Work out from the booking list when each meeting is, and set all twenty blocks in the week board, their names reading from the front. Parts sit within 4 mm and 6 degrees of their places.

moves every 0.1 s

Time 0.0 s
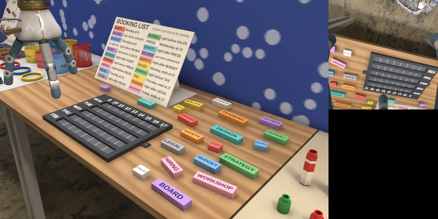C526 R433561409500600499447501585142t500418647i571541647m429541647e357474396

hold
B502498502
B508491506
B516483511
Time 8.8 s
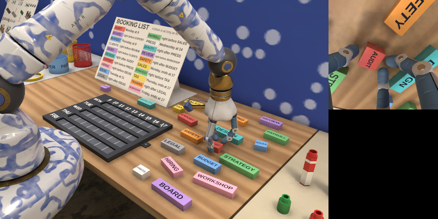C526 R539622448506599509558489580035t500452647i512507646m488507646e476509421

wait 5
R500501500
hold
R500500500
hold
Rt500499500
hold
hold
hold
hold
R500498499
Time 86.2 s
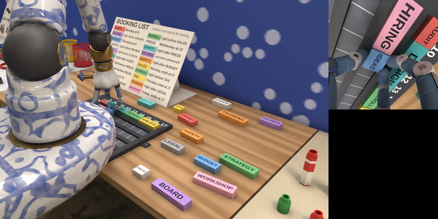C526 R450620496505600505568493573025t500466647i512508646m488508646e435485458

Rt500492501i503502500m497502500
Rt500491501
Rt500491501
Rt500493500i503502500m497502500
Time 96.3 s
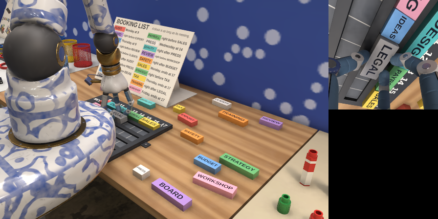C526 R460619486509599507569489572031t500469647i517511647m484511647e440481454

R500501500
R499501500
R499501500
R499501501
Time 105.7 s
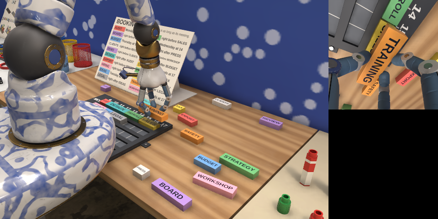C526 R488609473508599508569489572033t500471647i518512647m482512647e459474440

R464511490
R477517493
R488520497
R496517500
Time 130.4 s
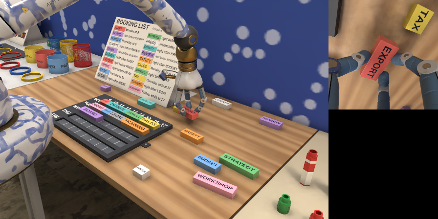C526 R521616489510599508577488562033t500470647i518512648m481512647e458508447

R476474496499498501500
R464481494499497500500
R456490493499497501500
R453496492500497501500
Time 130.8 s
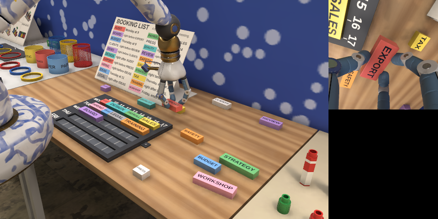C526 R504608486509599507575488565033t500470647i518512648m482512647e449494445

R452499491500497501500
R452500491499497501500
R453500492
R452500492499498502500
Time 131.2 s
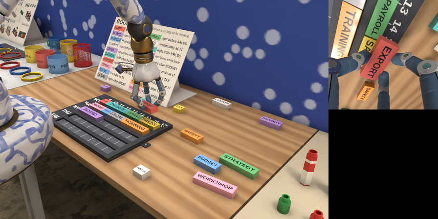C526 R483608482508599507572489568033t500470647i518512648m482512647e439484444

R452500492499497502500
R452500492499497501500
R452501492499497501500
R456505492
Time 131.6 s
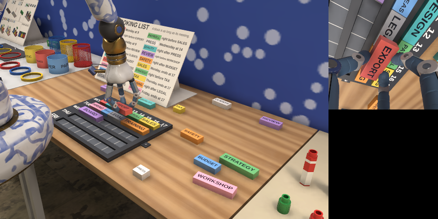C526 R463609478507599507569490571033t500470647i518512648m482512647e430477443

R461510493499498501500
R474515495
R485519497
R495516499500500501500
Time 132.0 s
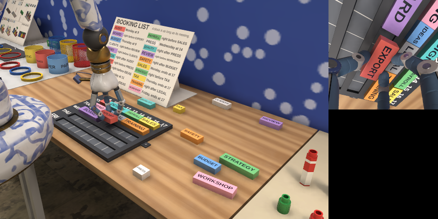C526 R453614476507600507569490572033t500470647i518512648m482512647e427478447

R498511500
R500505500
hold
hold
hold
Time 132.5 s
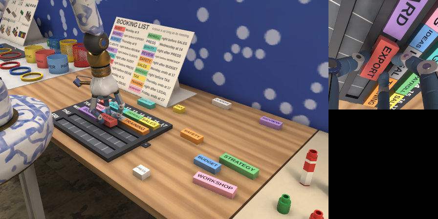C526 R453618476506600507569491572033t500470647i518512648m482512647e428480449

R499501501501500500500
R498502502
R498503502501499500500
R499503502502499499500
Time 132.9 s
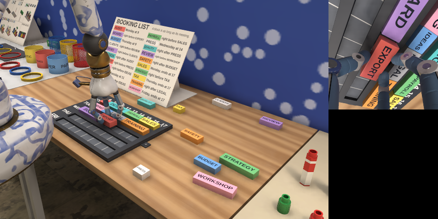C526 R452618477506599508568490573033t500470647i518512648m482512647e429480449

R499502501
hold
hold
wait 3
R500501499
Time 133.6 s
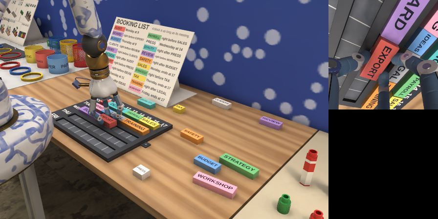C526 R452619477507599509568488573033t500470647i518512648m482512647e429481449

hold
R500501500
R500501500
R500501500
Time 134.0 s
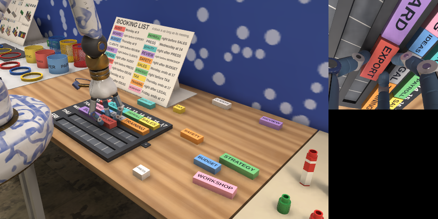C526 R452620477507599509568489573033t500470647i518512648m482512647e429481449

R500501500
R500501501
hold
R499500500
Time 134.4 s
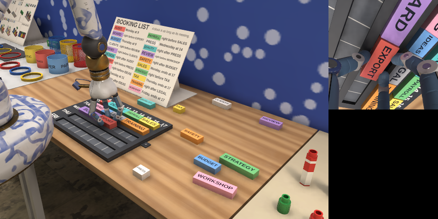C526 R452620478507599509568489573033t500470647i518512648m482512647e430482450

hold
R500500500
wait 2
Rt500494500i503502500m497502500
Rt500495499
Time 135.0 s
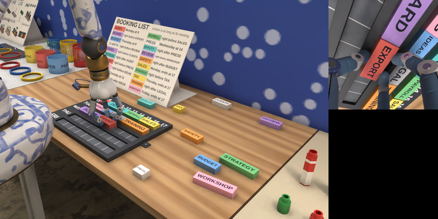C526 R452620478507599509568488573035t500468647i519512647m481512647e430482450

Ri503502499m497502499
Rt500494500i503502500m496502500
Rt500492500i502501500m498501500
Rt500492500i502500500m498500500
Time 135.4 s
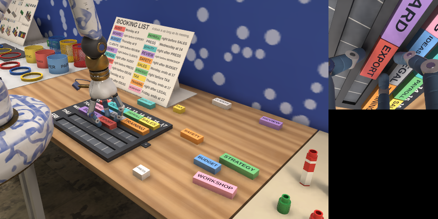C526 R452620477507599509568489573044t500462647i522514647m478514647e430482450

hold
hold
hold
hold
R500495500
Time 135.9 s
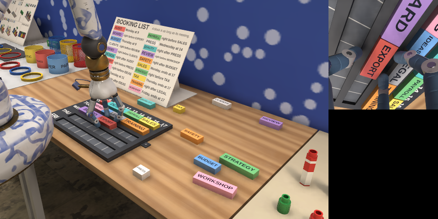C526 R452620477507599509568489573048t500457646i523513647m477514647e430482450

R500490500
R501484497
R505479491
R511481479
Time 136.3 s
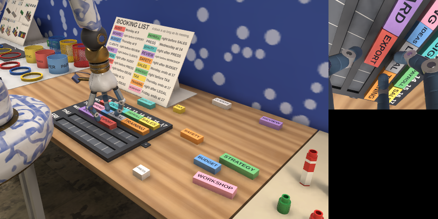C526 R453613475507599509568488573048t500457646i523513647m477514647e427477445

R518487468
R523494460
R525498457
R526499455499500500500
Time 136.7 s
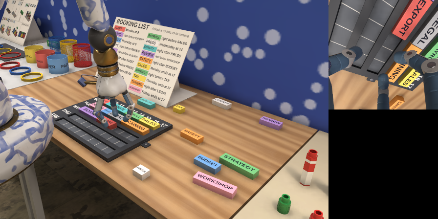C526 R463610458507599509568488573048t500457646i523513647m477514647e434473432

R526499455
R525500454
R524500455
R525500455499499500500
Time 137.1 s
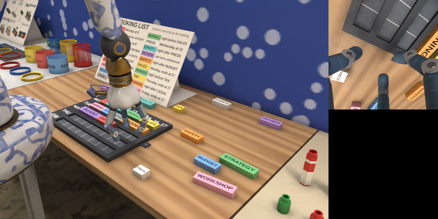C526 R474610438507599509567489573048t500457646i523513647m477514647e441473417

R525500455
R524501457
R521503462
R518508470500500499500
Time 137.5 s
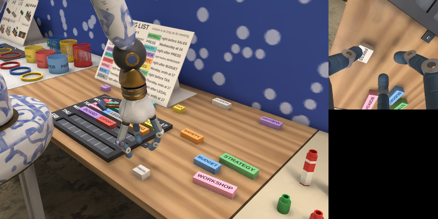C526 R484611420507599509567489574048t500457646i523513647m477514647e446475403

R513511479
R506511489
R501510497
R500506500
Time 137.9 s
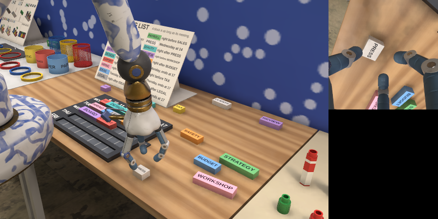C526 R487616416507599509567489574048t500457646i523513647m477514647e450479399

hold
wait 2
Rt500496501i497498501m503498501
Rt500496501
Rt500497500
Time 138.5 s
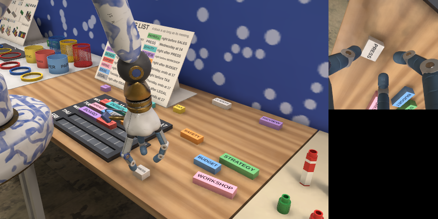C526 R487616416507599509567489573048t500454647i521513648m478513647e451480400

Ri497498501m503498501
Ri497498500
Ri496498500m503498500
Ri495497499m504497499
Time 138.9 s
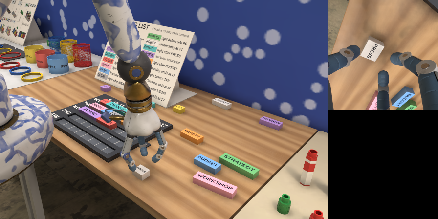C526 R487616416507599509567489573043t500453647i518510648m482511648e451480400

Ri495497499m505497499
Ri495497499
Rm505498499
Ri498499499
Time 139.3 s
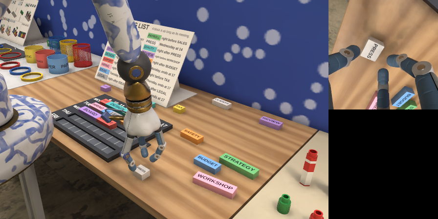C526 R487616416507599509567489573036t500453647i513507647m486508647e451480400

hold
hold
R500502500
R499504499
R499507499
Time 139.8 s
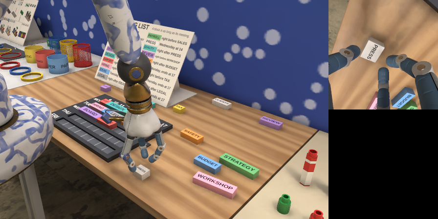C526 R487617416507599509567489573033t500453647i512507646m488507647e451480400

R499509500
R499511500
R500511499
R500508499
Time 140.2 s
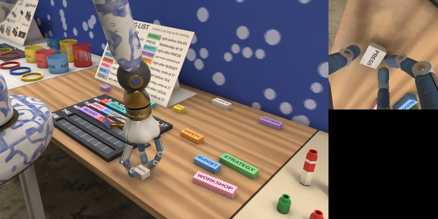C526 R486621416507599509567489574033t500453647i512507646m488507647e454483400

R500505500
R500502500
hold
hold
Rt500507500
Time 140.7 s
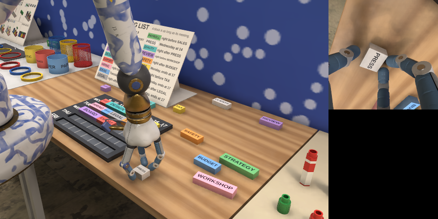C526 R486623416507599509567489573033t500453647i512507646m488507647e455484400

hold
Rt500507500
Rt500507500
Rt500507500
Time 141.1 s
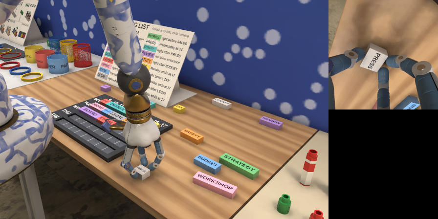C526 R486623416507599509567489573028t500461647i512507646m489507647e455484400

Rt500507500
Rt500507500i500499500
Rt500507499i500498500m499498499
Rt500509498i500496500m499496499
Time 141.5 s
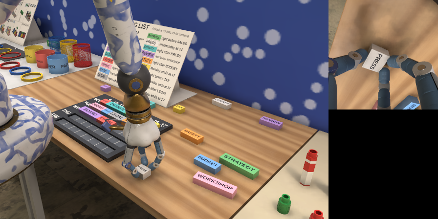C526 R486623416507599509567489573026t500466647i512508647m489509647e455484400

Rt500510498i499495500m499495499
Rt500510497i499493499m500494499
hold
hold
R500496500
